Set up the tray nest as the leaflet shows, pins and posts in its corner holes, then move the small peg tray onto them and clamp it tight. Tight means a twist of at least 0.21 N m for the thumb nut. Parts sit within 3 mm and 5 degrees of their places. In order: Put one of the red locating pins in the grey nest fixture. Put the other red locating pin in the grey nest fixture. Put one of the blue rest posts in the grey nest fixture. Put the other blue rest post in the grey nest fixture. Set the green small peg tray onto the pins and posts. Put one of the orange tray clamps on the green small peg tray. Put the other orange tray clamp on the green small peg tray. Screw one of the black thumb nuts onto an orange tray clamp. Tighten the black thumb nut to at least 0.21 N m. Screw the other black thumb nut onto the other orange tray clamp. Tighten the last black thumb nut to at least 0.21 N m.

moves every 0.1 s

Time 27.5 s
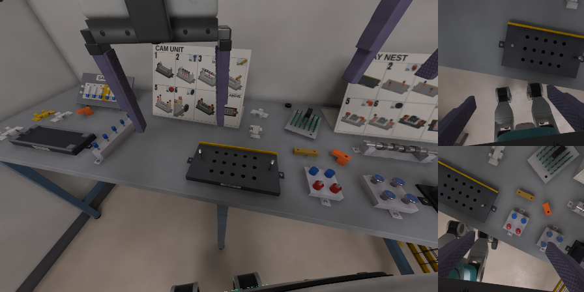C545 R575522317500600500599500511128e612476256 L487537309501600500599499513128e422505289 E493545

hold
E490497
E465491
E431482
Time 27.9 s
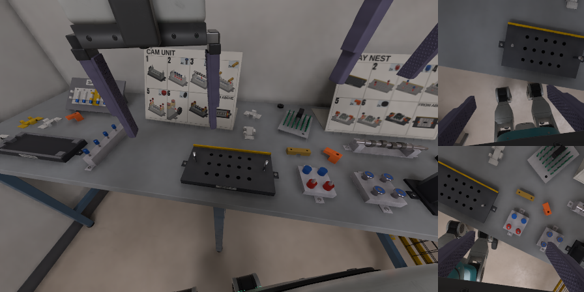C544 R569522322500600500598500519128e610476264 L481538307501600500598499521128e418505282 E488544

E400474
E383469
E383469
E402474
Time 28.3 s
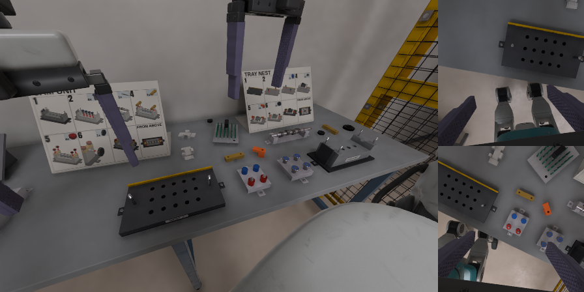C537 R520525340501600500578500562128e584479308 L450540287501600500577499564128e405507235 E461537

E436483
hold
hold
hold
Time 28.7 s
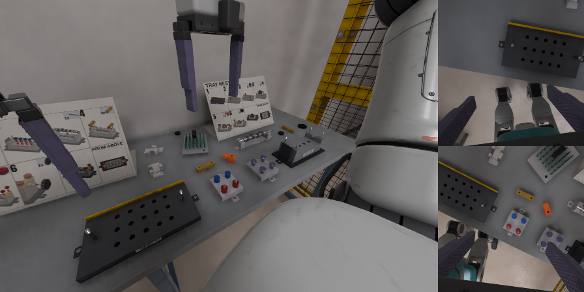C534 R502525341501600500567500574128e570479320 L442541277501600500566499575128e406508219 E451534

hold
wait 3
E510500
E531500
E560500
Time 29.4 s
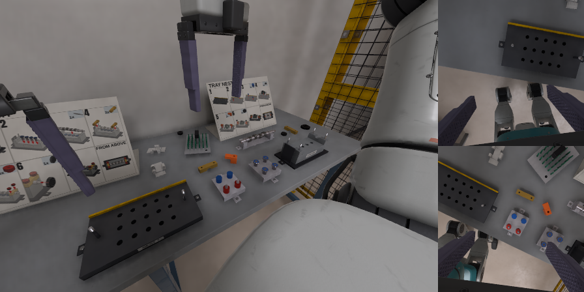C534 R507525341501600500570500572128e574479317 L443541279501600500569499573128e406508223 E454534

E591500
E618500
E640500
E654500
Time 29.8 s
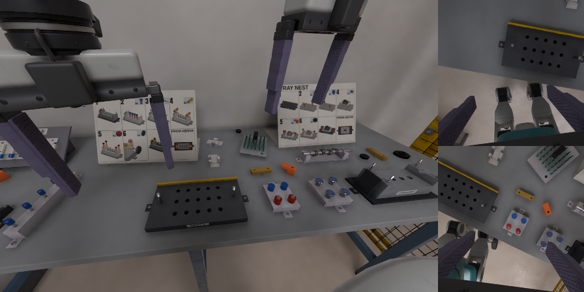C534 R555525329500600500594500533128e604480277 L471541301501600500594499535128e412508267 E480534

E661500
E659500
E648500
E630500
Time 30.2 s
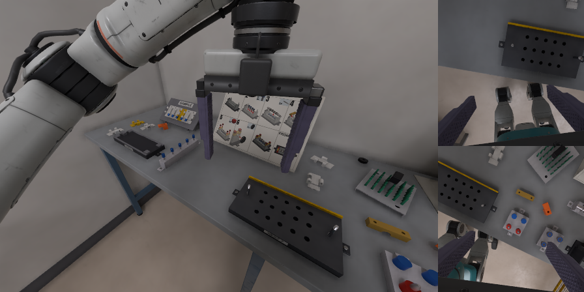C534 R605525274500600499594500466128e611480203 L523541306501600499594499467128e456508318 E520534

E606500
E576500
hold
hold
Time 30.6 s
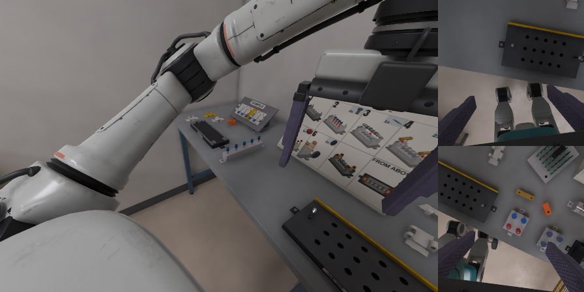C534 R614525233500600499574500433128e592480165 L550541294500600499575499434128e492508329 E542534

hold
hold
hold
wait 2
R518506491502503496500
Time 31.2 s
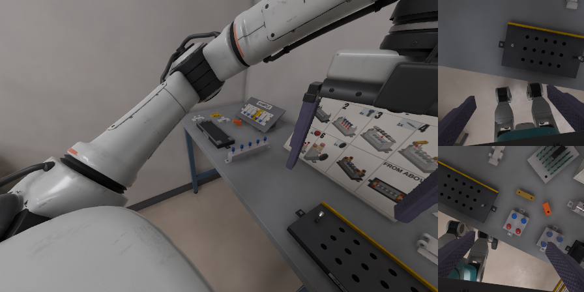C534 R614525230500600499573500431128e591479163 L551541293500600499574499432128e494508330 E543534

R536512482504506493500
R544515477506507492500
R543515478506506491500
R542514479505506491500
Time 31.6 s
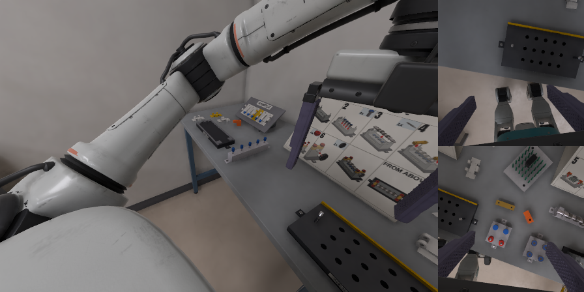C534 R631531222512599507566497425128e594488152 L551541293500600499574499432128e494508330 E543534

R542514479504507491500
R543514478505507491500
R543514477505507491500
R543514477505507491500
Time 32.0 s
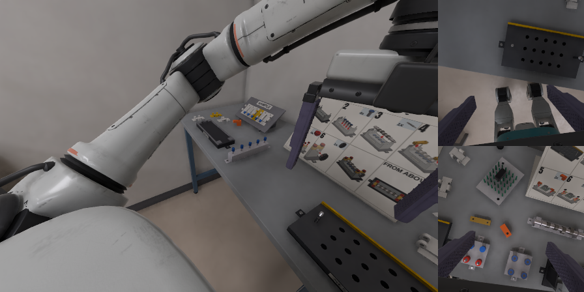C534 R650537212525596512557496418128e597499144 L551541293500600499574499432128e494508330 E543534

R543514478505507491500
R543514478505507491500
R543514478505507491500
R543513478505507491500
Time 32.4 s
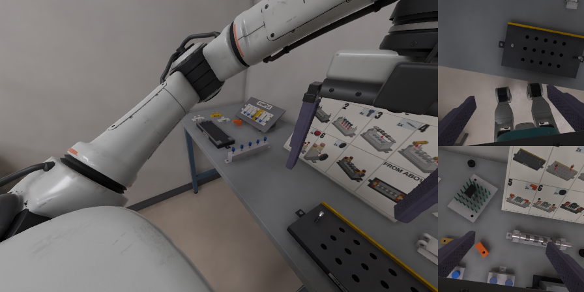C534 R668544202538591517548496412128e600513137 L551541293500600499574499432128e494508330 E543534

R543513477504507491500
R544513477504508491500
R544513476505508490500
R543512477505507490500e517563513
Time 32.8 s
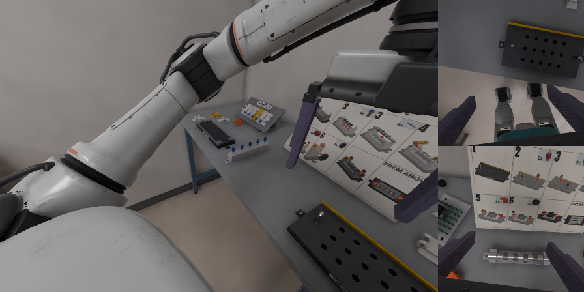C534 R687549192552584519538497407128e604530136 L551541293500600499574499432128e494508330 E543534

R543513479505507491500e513552516
R542513477505508491500
R539512477504507492500
R525507485502504495500
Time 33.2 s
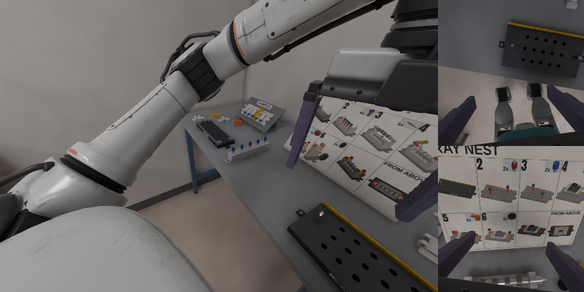C534 R705555183563575520529501404128e607547141 L551540293500600499574499432128e494508330 E543534

R509502494500502497500
hold
hold
E499501
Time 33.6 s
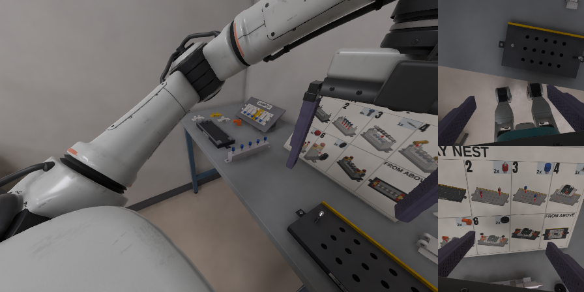C534 R707555182565573519527500404128e607549142 L551540293500600499574499433128e494508330 E543534

E485502
E459505
E425509
E394513
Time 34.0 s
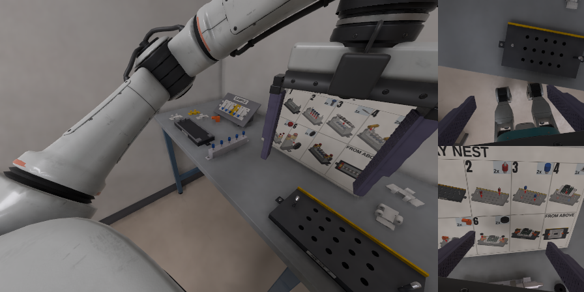C536 R713555223560573531546500411128e623548164 L538540301500600499586499448128e475507326 E531536

E370517
E356518
E353519
E362517
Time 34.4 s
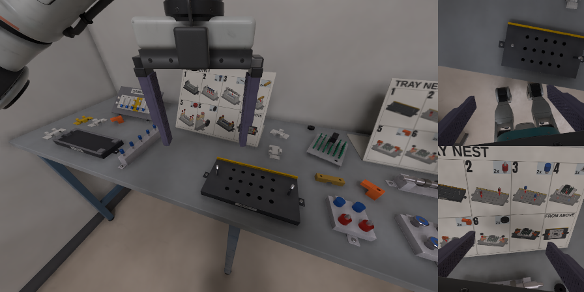C540 R680553346531573560589500454128e640547246 L492538309501600500600499507128e426506293 E496540

E382515
E413511
E448506
hold
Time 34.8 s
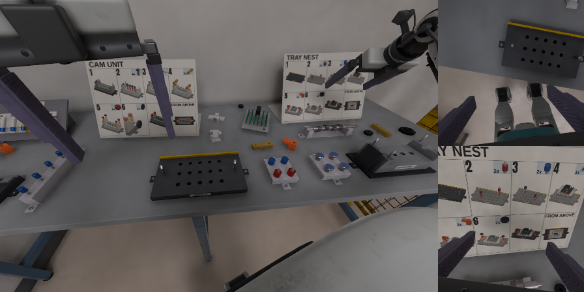C543 R627552402508573567599500488128e626546294 L465538300501600500591499543128e409505261 E475543

hold
hold
hold
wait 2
R485502484495499501460
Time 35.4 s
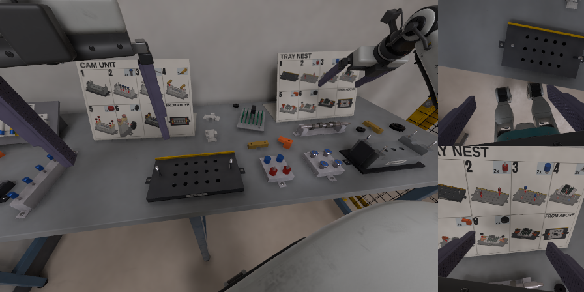C543 R624552404506573568600500490128e625546297 L464538299501600500590499544128e409505259 E474543

R471503468491498501460
R465503462490498500460
R465504463489497500500
R465504463488497501463e505485496
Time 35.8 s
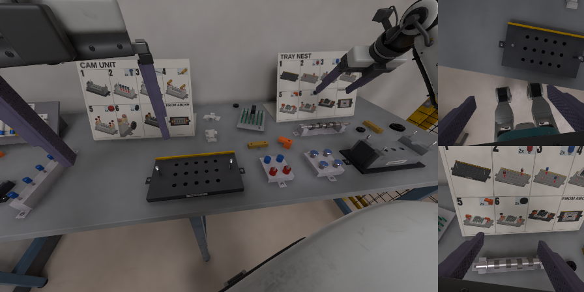C543 R610554390504582557600500493088e626546296 L464538299501600500590499544128e409505259 E474543

R465503462488497501500
R465504461488497501500
R465504461488497501500
R465504461488497501500
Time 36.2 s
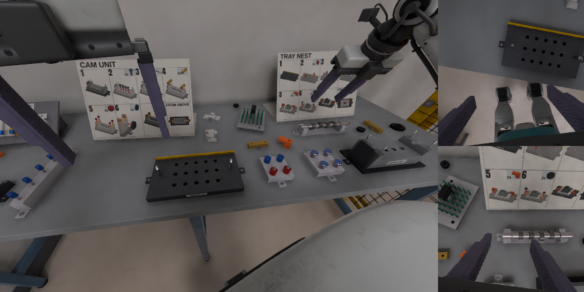C543 R595555373502590543600499497070e627539294 L464537299501600500590499544128e409505259 E474543

R464503461488497501500
R464503461488497501500
R465504461488497501468
R465510463489497501500
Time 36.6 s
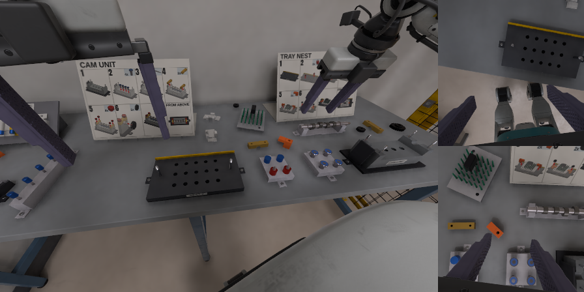C543 R580557356501596527600499501070e629522291 L464537299501600500590499544128e409505259 E474543

R465516465490497501500
R465519465491497500500
R465519465491497500500
R464518465491496501500
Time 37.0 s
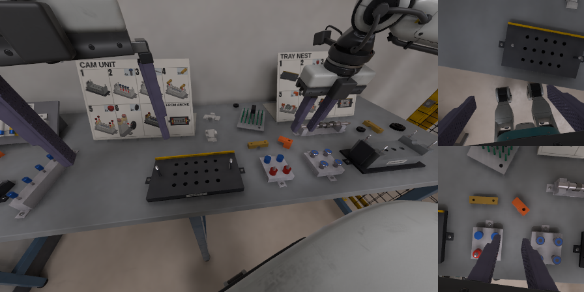C543 R565565341501599514600498506038e625511290 L464537299501600500590499544128e409505259 E474543

R464518466491496501500
R464519466491497500500
R467518468491497500500
R479511480494498501500
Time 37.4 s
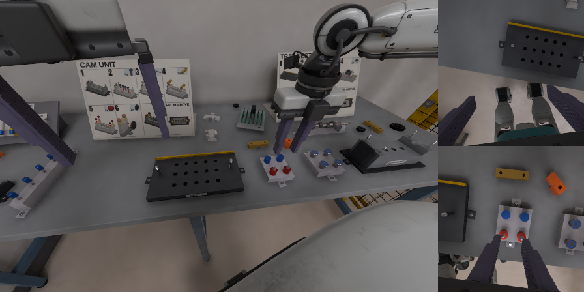C543 R551573327502600501599498511038e617498295 L464537299501600500590499544128e409505259 E474543

hold
hold
hold
R499500500
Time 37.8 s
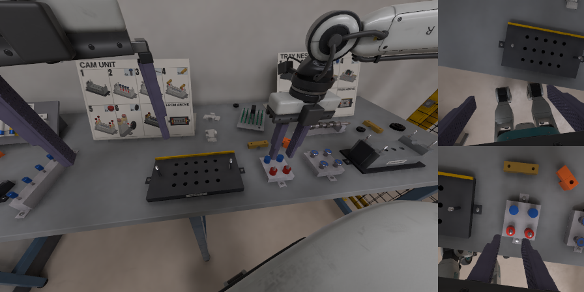C543 R549574325501600500599499512038e616498295 L464537299501600500590499544128e409505259 E474543

hold
R500507500500500500494
R500520500
R500529500
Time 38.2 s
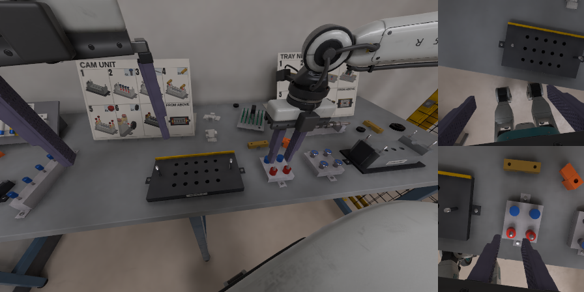C543 R549579325501600499599499512032e616499296 L464537299501600500590499544128e409505259 E474543

R501531500500500500504
R501526500
R500519499
R500514499
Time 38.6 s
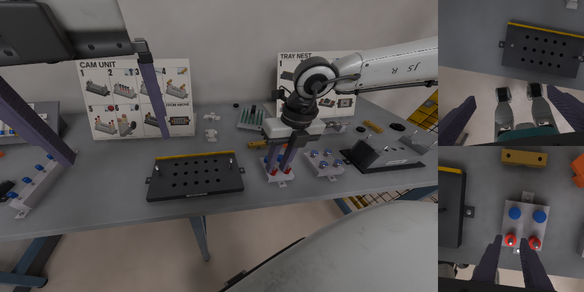C543 R549590325501600499599499512032e615502299 L464537299501600500590499544128e409505259 E474543

R500511500
R500508500
R500504500
hold
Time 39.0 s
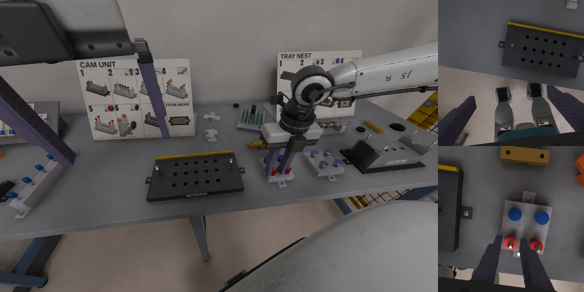C543 R549592325501600499599499512032e615502300 L464537299501600500590499544128e409505259 E474543

hold
R499500501500500500492
R499501501500500500468
hold
hold
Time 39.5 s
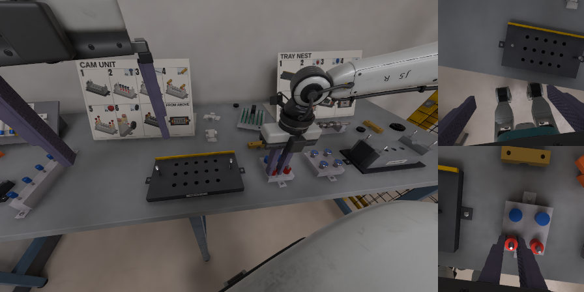C543 R549593325501600499599500511021e614502300 L464537299501600500590499544128e409505259 E474543

hold
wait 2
R499495500
R499489500
R500481501
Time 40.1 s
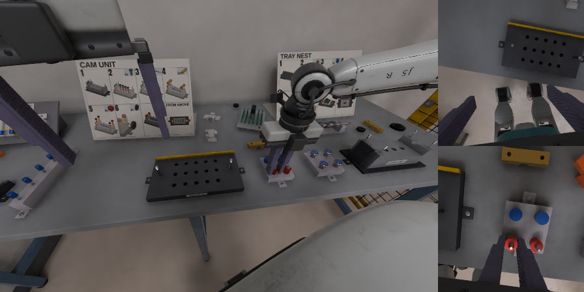C543 R548590325501600499599500512021e615502300 L464537299501600500590499544128e409505259 E474543

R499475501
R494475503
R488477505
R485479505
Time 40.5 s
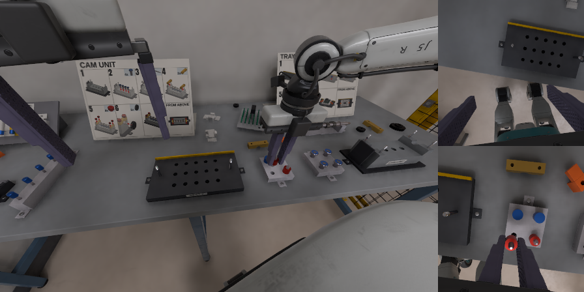C543 R546580326501600500599499512021e612497298 L464537299501600500590499544128e409505259 E474543

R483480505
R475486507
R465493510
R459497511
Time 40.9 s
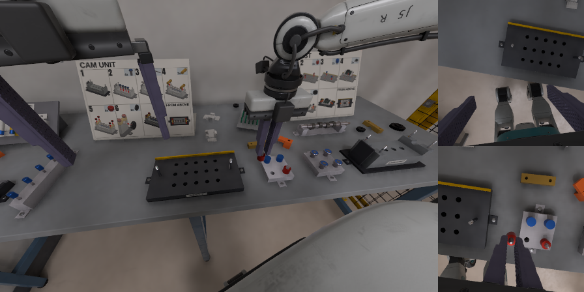C543 R535574329501600499599499512001e600488302 L464537299501600500590499544128e409505259 E474543

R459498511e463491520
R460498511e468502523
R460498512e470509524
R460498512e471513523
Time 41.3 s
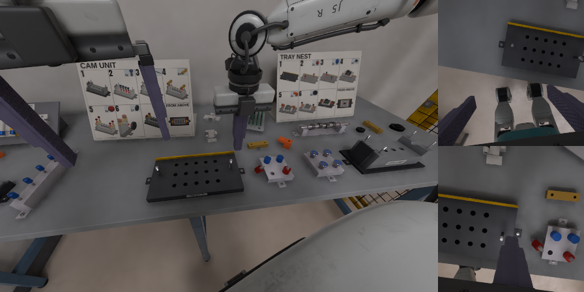C543 R517573334501600499599499512000e584488312 L464538299501600500590499544128e409505259 E474543

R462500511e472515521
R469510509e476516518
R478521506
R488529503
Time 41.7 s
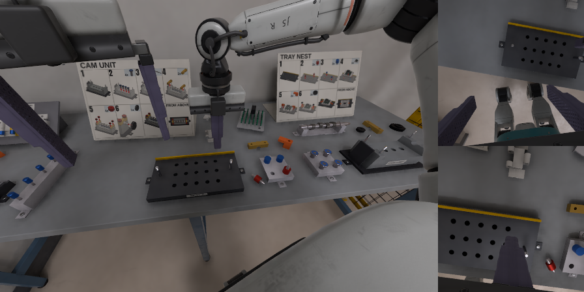C543 R503577338501600499599499512000e573494320 L464538299501600500590499544128e409505259 E474543

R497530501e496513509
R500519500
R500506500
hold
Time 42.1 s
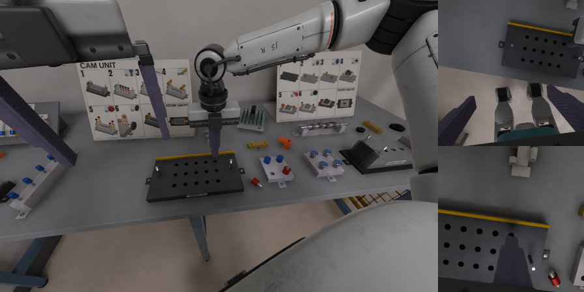C543 R502586338501600499599499511000e571497322 L464538299501600500590499544128e409505259 E474543

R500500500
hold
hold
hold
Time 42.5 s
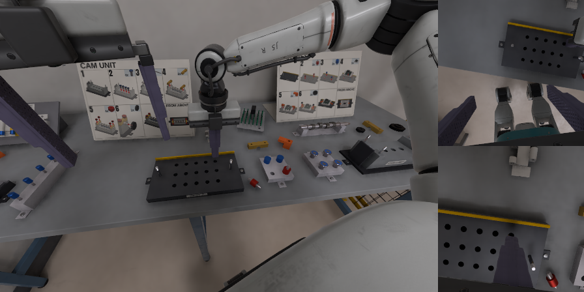C543 R502586338501600499599499511000e571497322 L464538299501600500590499544128e409505259 E474543

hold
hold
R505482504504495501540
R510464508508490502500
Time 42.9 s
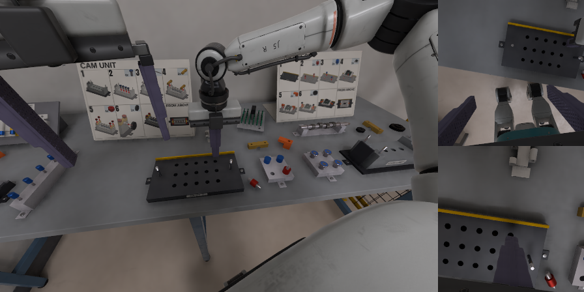C543 R503583338500600502599500514000e573496321 L464538299501600500590499544128e409505259 E474543

R512455508509488502500
R511459508508489501500
R507475505505493501500
hold
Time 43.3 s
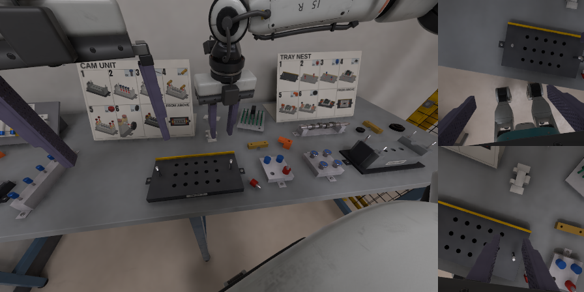C543 R507567342496599513596500529040e582491315 L464538299501600500590499544128e409505259 E474543

hold
hold
hold
hold
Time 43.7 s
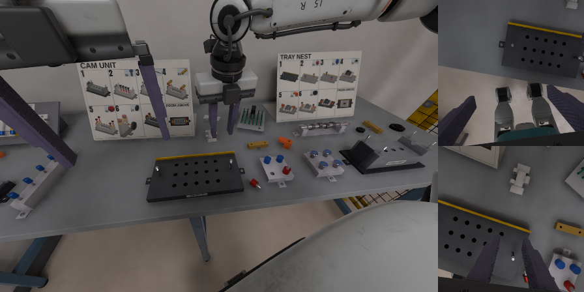C543 R507567342496599513596500529040e582491315 L464538299501600500590499544128e409505259 E474543

B496500500
B485500500
B470500500
R501498498 B457500500
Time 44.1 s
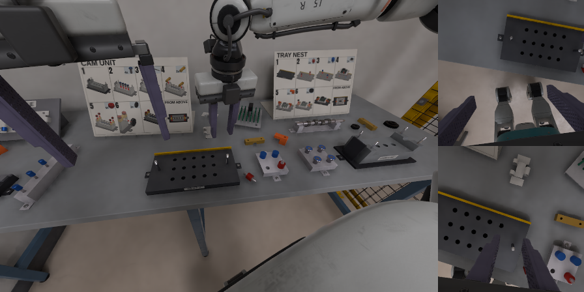C543 R507567342496599513596500529040e581491317 L464538299501600500590499544128e408505261 E474543

B448500500
B444500500
B445500500
B452500500
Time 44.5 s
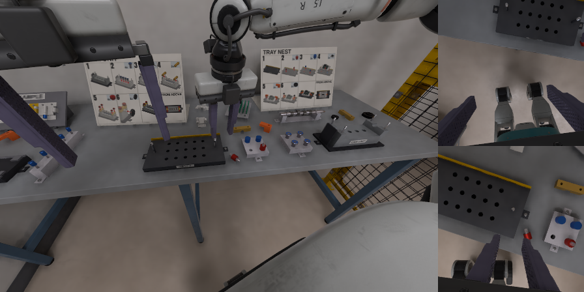C543 R507567342496599513596500529040e580491318 L464538299501600500590499544128e408505262 E474543

B464500500
B480500500
hold
hold
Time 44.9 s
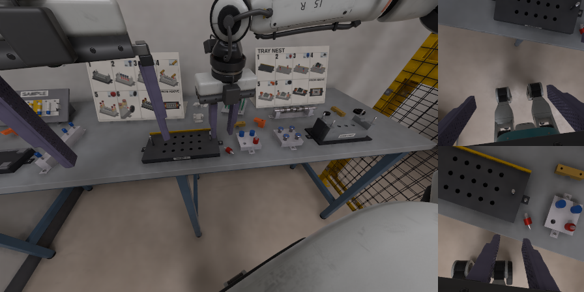C543 R507567342496599513596500529040e582491315 L464538299501600500590499544128e409505259 E474543

hold
hold
hold
hold
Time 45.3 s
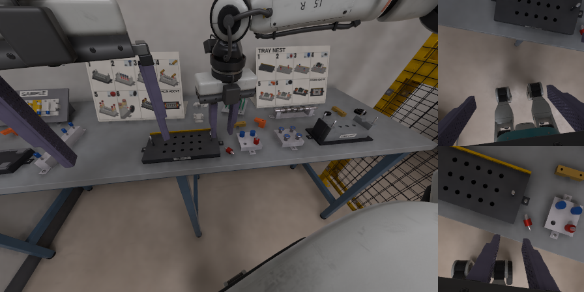C543 R507567342496599513596500529040e582491315 L464538299501600500590499544128e409505259 E474543

R504504504505497502503
R509508506509493505500
R511509507511492506500
R510508507511492506495
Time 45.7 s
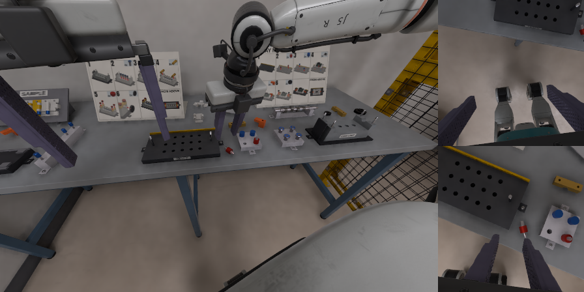C543 R511570345487596525592502538043e590493314 L464538299501600500590499544128e409505259 E474543

R509509506511492506500
R510509506511492506500
R510508506510492506505
R510508507510492505500
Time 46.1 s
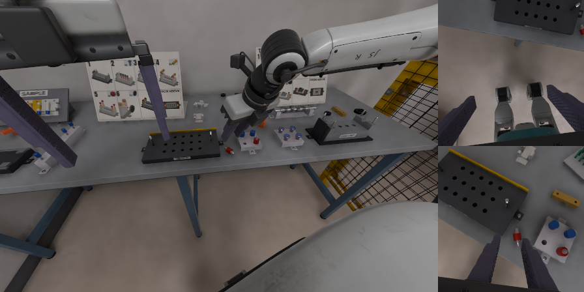C543 R515574348475589537587503550038e603500310 L464538299501600500590499544128e409505259 E474543

R510508506511492505500
R510508506511492506500
R510508506511492506500
R508509505510492505500
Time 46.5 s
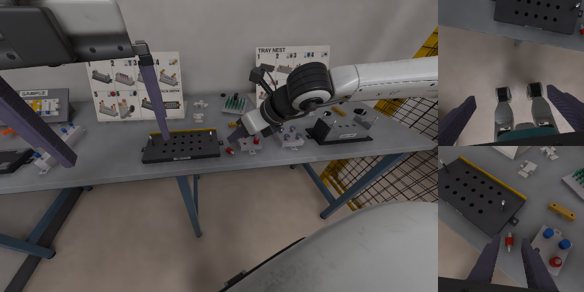C543 R519577351462579548579501561038e616513305 L464538299501600500590499544128e409505259 E474543

R503515504508493505500
R498521503506494504500
R496523503504495504500
R496521503504495503500
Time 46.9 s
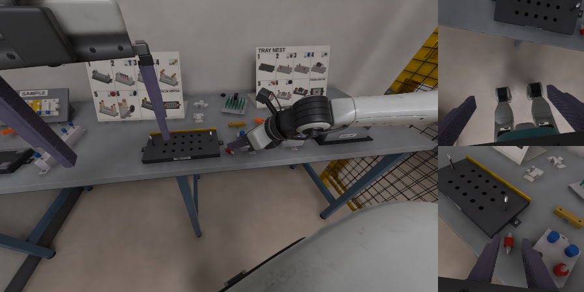C543 R518586352453572550573501568038e622524302 L464538299501600500590499544128e409505259 E474543

R498513502502497502500
hold
hold
hold
R497506502500500500496
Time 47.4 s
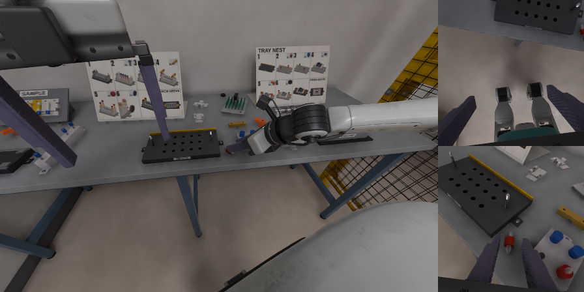C543 R517588353451571550572501569038e622525301 L464538299501600500590499544128e409505259 E474543

R494512504
R493514505
R494513505500500500506
R496510503
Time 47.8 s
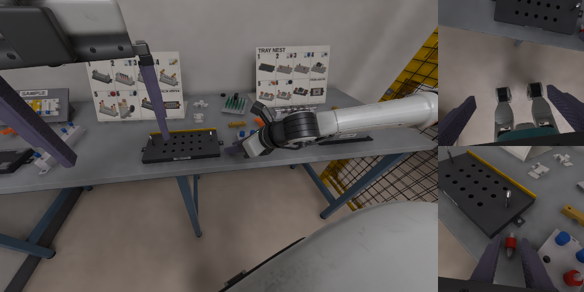C543 R514593355451571550572501569034e618523306 L464538299501600500590499544128e409505259 E474543

R498507502
R498505502
R498505502
hold
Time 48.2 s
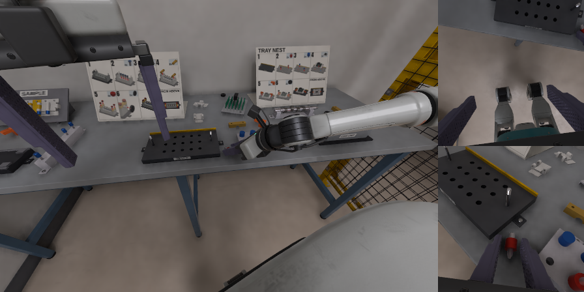C543 R513596356451571550572501569034e616522308 L464538299501600500590499544128e409505259 E474543

hold
hold
R500500500500500500492
R500500501
hold
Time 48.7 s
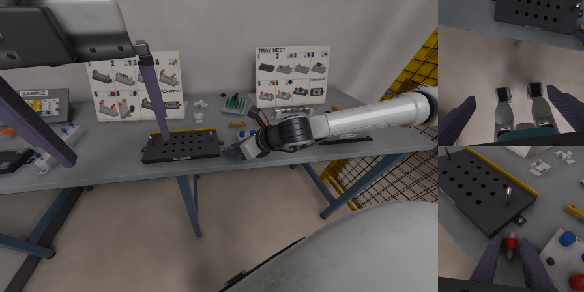C543 R513596356451571550572501569029e616522308 L464538299501600500590499544128e409505259 E474543

hold
hold
hold
R500500500500500500474
hold
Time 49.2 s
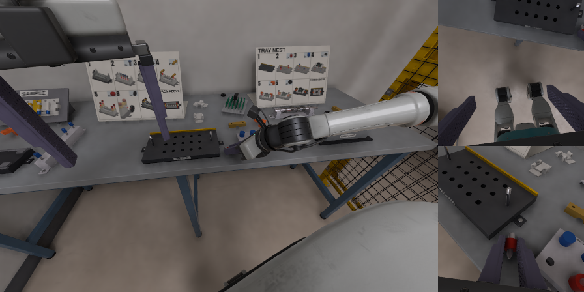C543 R513596356451571550572501569021e616522308 L464538299501600500590499544128e409505259 E474543

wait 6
R500496500
R500493500
R500491500
R499491500
